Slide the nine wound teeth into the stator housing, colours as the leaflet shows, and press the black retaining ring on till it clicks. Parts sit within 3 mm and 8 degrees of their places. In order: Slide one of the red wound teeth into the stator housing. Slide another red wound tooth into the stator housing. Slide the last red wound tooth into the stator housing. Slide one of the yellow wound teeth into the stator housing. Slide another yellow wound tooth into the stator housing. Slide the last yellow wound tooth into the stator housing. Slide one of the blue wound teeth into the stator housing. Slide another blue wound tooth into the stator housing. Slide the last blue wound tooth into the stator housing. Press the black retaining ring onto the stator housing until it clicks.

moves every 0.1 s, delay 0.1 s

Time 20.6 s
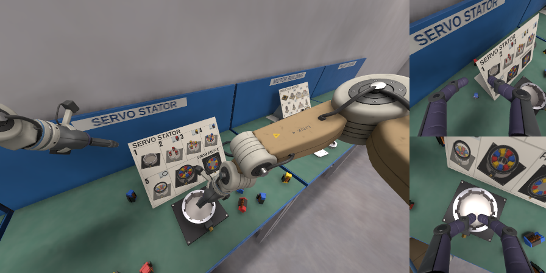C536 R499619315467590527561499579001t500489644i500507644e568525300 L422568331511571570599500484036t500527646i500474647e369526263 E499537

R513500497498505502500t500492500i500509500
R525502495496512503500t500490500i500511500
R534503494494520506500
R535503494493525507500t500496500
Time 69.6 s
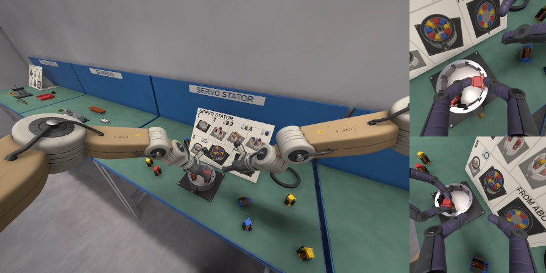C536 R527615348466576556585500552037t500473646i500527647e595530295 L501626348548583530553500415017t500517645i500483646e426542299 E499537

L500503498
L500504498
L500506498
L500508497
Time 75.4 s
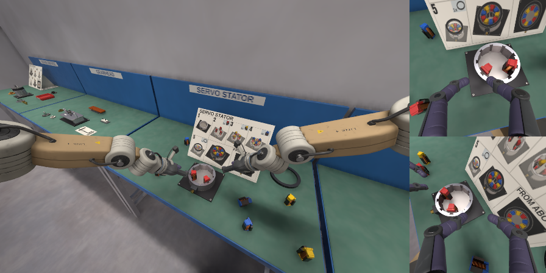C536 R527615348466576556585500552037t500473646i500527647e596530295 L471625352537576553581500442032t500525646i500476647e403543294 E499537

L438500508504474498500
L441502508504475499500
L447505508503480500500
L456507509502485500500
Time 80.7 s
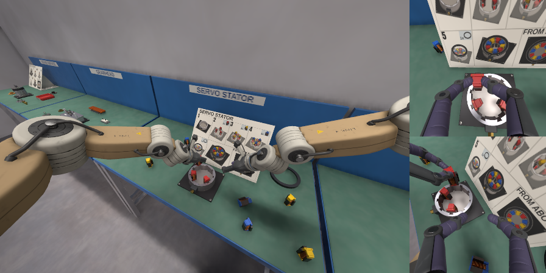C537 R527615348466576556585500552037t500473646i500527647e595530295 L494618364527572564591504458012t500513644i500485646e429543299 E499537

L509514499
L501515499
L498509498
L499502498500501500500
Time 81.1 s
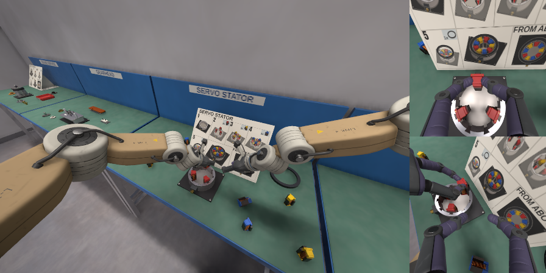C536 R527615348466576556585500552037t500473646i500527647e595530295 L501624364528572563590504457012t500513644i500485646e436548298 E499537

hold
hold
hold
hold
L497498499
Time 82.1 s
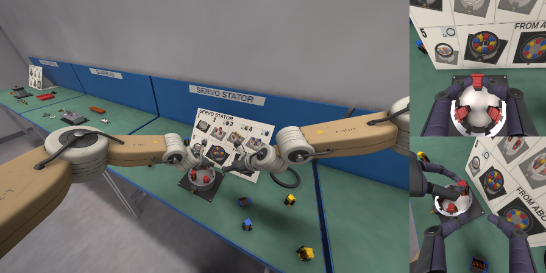C536 R527615348466576556585500552037t500473646i500527647e595530295 L501625364528572563590504456012t500513644i500485646e435549298 E499537

L496501498
L498503498
L499504498
L500504498
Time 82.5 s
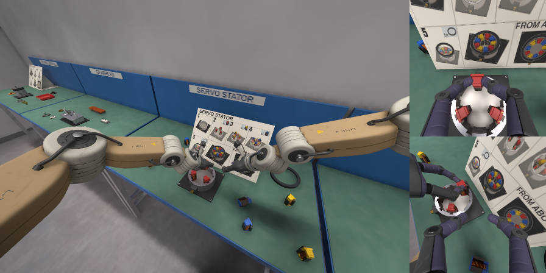C536 R527615348466576556585500552037t500473646i500527647e595530295 L500625364529571564590504456012t500513644i500485646e434549298 E499537

L499504499
L499504499t500472484i500545468
L498504499
L499504498
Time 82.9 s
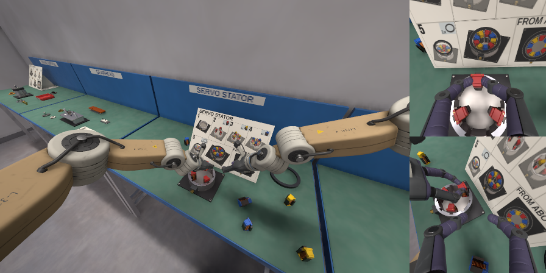C536 R527615348466576556585500552037t500473646i500527647e595530295 L500628364529571564590504456012t500513644i500485646e435551298 E499537

L499504498
L499504498
L498504499
L499503499
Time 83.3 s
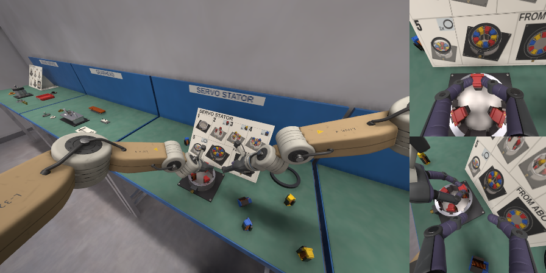C536 R527615348466576556585500552037t500473646i500527647e595530295 L500631364529571564590504456012t500514644i500485646e435553298 E499537

L499503498
L499504498
L499504498
L499504499
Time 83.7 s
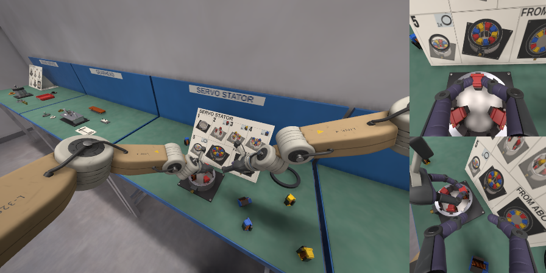C536 R527615348466576556585500552037t500473646i500527647e595530295 L500633364529571564590504456012t500514644i500485646e436554297 E499537

L499504499
L499504498
L499502498
hold
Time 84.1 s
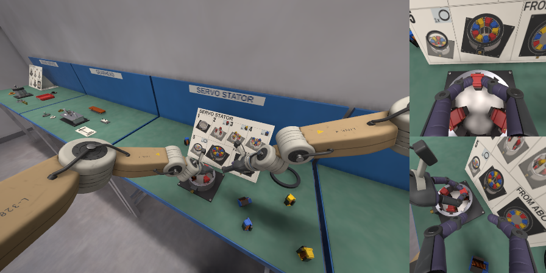C536 R527615348466576556585500552037t500473646i500527647e595530295 L500636364529571564590504456012t500514644i500485646e436556297 E499537

hold
hold
L499498499
hold
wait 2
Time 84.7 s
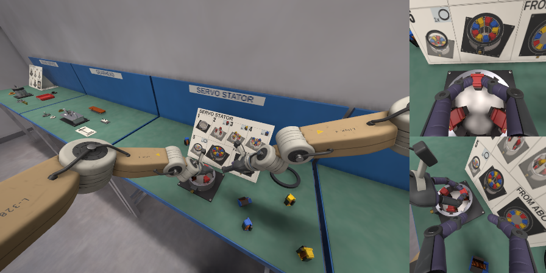C536 R527615348466576556585500552037t500473646i500527647e595530295 L500636364529571564590504456012t500514644i500485646e436556297 E499537

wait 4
Lt500473485i500543469
Lt500486494i500524488
Lt500501500i500500501
Lt500502500i500498500
Lt500504500i500496500
Lt500510500i500489499
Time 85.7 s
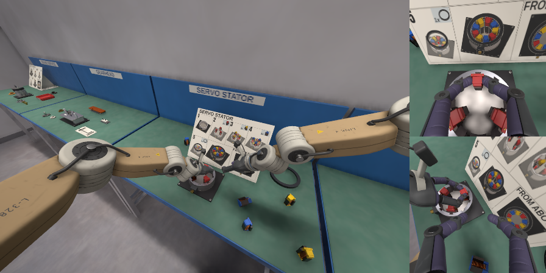C536 R527615348466576556585500552037t500473646i500527647e595530295 L500635364529571564590504456016t500516645i500483647e436556297 E499537

Lt500513501
Lt500508501i500493500
hold
hold
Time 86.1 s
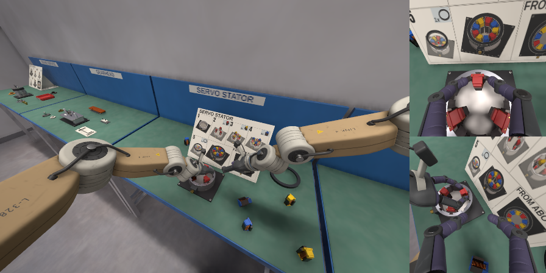C536 R527615348466576556585500552037t500473646i500527647e595530295 L500636364529571564590504456038t500528646i500474646e436556297 E499537

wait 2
R509501490500504500500t500501500i500499500 L499489498
R520504480500509500500 L497480498
R526505473500519500500 L488475497500499500500
R526506471499527499500 L475475494500498500500
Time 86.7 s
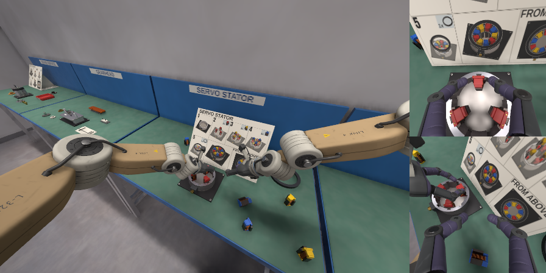C536 R532617343471576559590500544036t500474646i500526647e598531294 L500631364529571564590504456038t500528646i500473646e435553297 E499537

R523505472499531499500 L456478491499495500500
R521505473500531499500 L442482489498492499500
R520504472500531499500e432492512 L435485488497491499500
R521503471500533499500e418485505 L432486487497490500500
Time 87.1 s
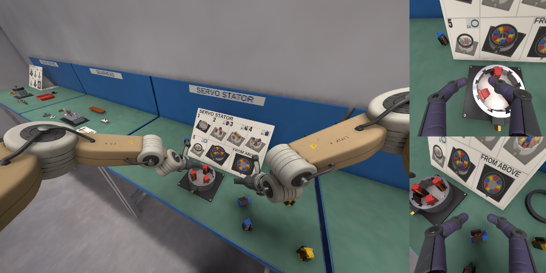C536 R543620332496576564600501504035t500474646i500526647e587530298 L481623360524572566593502464038t500528646i500473646e420546298 E499537

R521502471500533498500e420483497 L433488486497490500500
R521502471501533498500e427486490 L433489486497490500500
R521502471501533498500e443492488 L434489487497490500500
R521503470500533499500e464500491 L436490487497491500500
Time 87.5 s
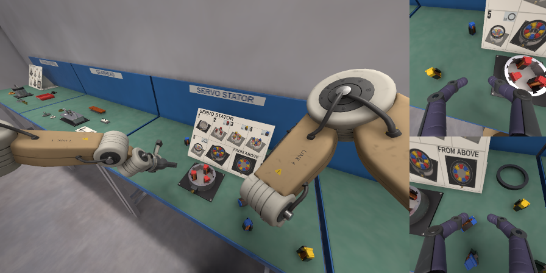C536 R552621321524576560592501461035t500474646i500526647e557524298 L454618356515574566597501476038t500528646i500473646e399540292 E499537

R520503468499533499500e476502493 L445491488498493500500
R519503467499533499500e480500493 L459492491499496500500
R518503468499533499500 L478495495
R518503468499533500500
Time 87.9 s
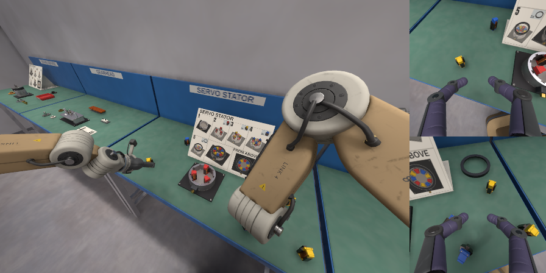C536 R561623308549576543565501424035t500474646i500526647e545523295 L433615352511575565599500484038t500528646i500473646e383537282 E499537

R519503468499532500500
R519503468499532500500
R518504468499532500500
R519505468500532500500
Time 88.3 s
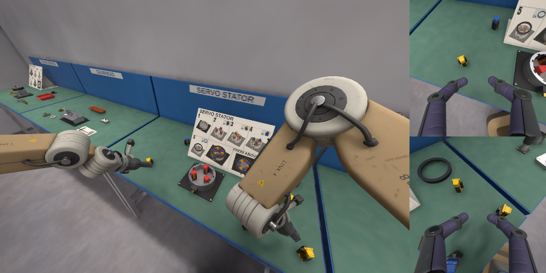C536 R568624295562577517526500404035t500474646i500526647e547525296 L432615352510575565599500484038t500528646i500473646e382537281 E499537

R521507467500528500500
R522509468499521500500
R519512477499512500500
R513513488
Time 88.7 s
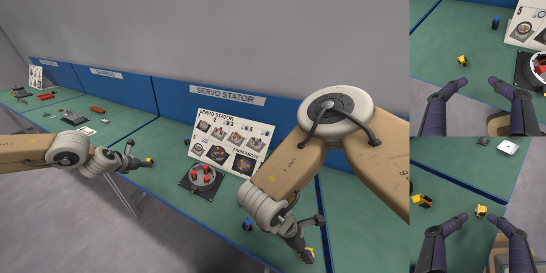C536 R576628282564577495491500400035t500474646i500526647e557530299 L432615352510575565599500484038t500528646i500473646e381537281 E499537

R506509496500501500500
hold
hold
hold
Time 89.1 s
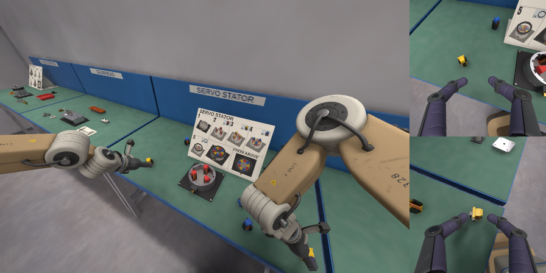C536 R578631280564577493489500401035t500474646i500526647e559534300 L432615352510575565599500485038t500528646i500473646e381537281 E499537

hold
hold
L503498499
hold
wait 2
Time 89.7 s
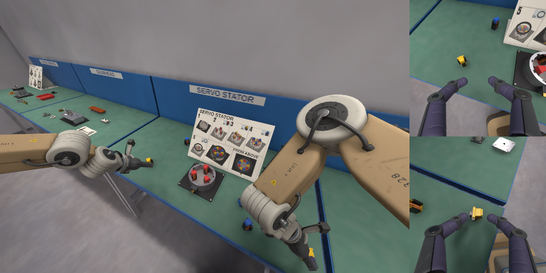C536 R578631280564577493489500401035t500474646i500526647e559534300 L433615352510575565599500484038t500528646i500473646e382537281 E499537

R508508498e502506501
R514517497500501500500e504514501
R514520497
R509515499
R504508499
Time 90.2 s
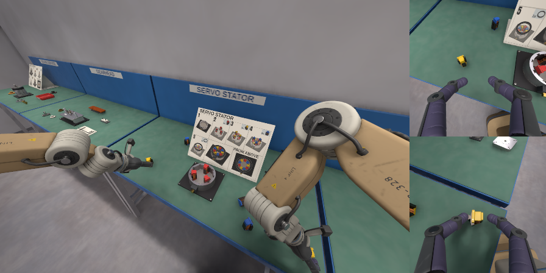C536 R582635280564576492489500401035t500474646i500526647e560538301 L433614352510575565599500485038t500528646i500473646e382536281 E499537

hold
hold
L501499499
R501499499t500505500i500494500
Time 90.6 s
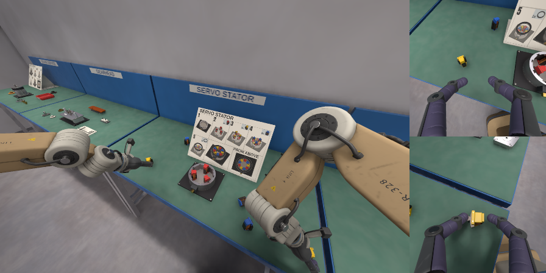C536 R583638280564577492489500401035t500474646i500526647e560540301 L433614352510575565599500485038t500528646i500473646e382536281 E499537

Rt500512500i500488500
Rt500503500i500495499
Rt500513495i500480492
Rt500524488i500465481
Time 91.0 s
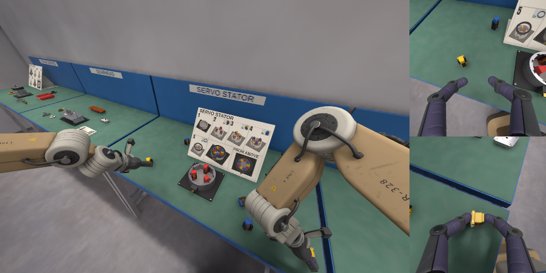C536 R583638280564577493489500401022t500480646i500519646e560540301 L433614352510575565599500485038t500528646i500473646e382536281 E499537

Rt500532482i500457472
hold
hold
R501488499
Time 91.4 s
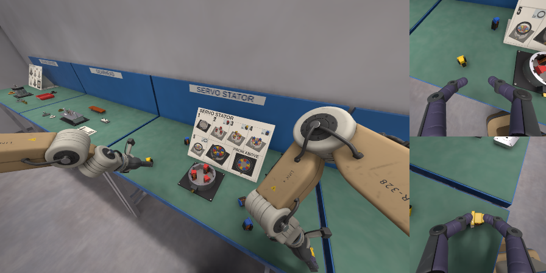C536 R583638280564577493489500401017t500483645i500516645e560540301 L433614352510575565599500485038t500528646i500473646e382536281 E499537

R499476500500498501500
R492465505501493505500
R484459511501486509500
R477465516500480512500
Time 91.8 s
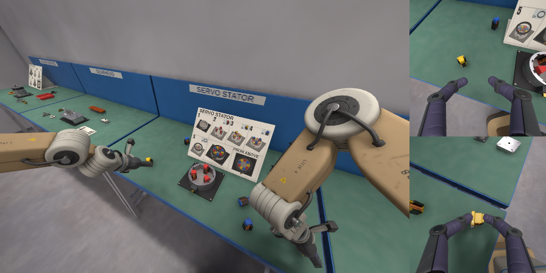C536 R581628281560580497495500400017t500483644i500517645e562531300 L433614352510575565599500485038t500528646i500473646e382536281 E499537

R472474519498475514500
R470483522497473515500
R469488524496473514500
R469492524495473513500e522486495
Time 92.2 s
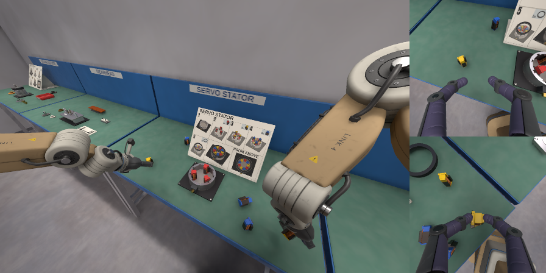C536 R568619291541590513530500405017t500483644i500517645e567515296 L433614352510575565599500485038t500528646i500473646e382536281 E499537

R468495524494473511500e520492497
R468496525495473509500e516497499
R468498525495473508500e512500499
R467498525496472506500
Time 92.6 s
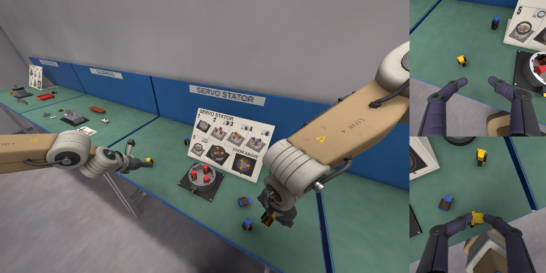C536 R554618301522596517564499423017t500483644i500517645e575512295 L433615352510575565599500485038t500528646i500473646e382537281 E499537

R467498524496472504500
R466497524498473503500
R466498524500473502500
R467498524502473500500
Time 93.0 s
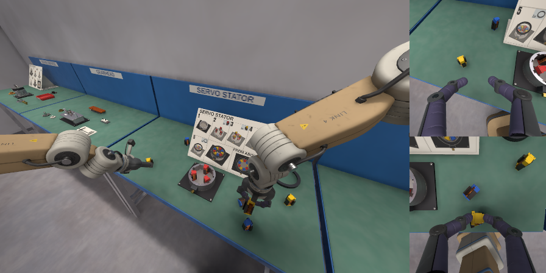C536 R540618312510598519588500453017t500483644i500517645e574513295 L433615352510575565599500485038t500528646i500473646e382537281 E499537

R467498523504473499500
R467498524506472500500
R467498524508472500500
R467498524510473501500
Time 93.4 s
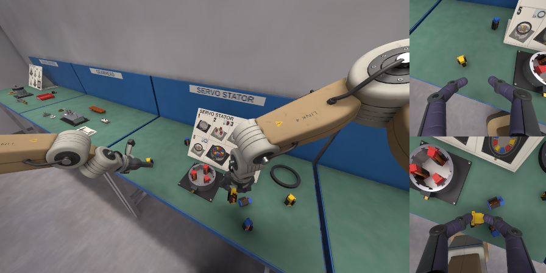C536 R526618323502596526600500490017t500483644i500517645e566514296 L433615352510575565599500485038t500528646i500473646e382537281 E499537

R468498523512473502500
R468499523513473503500e498514505
R469499523514473504500e503515506
R469499523515473506500e511518507
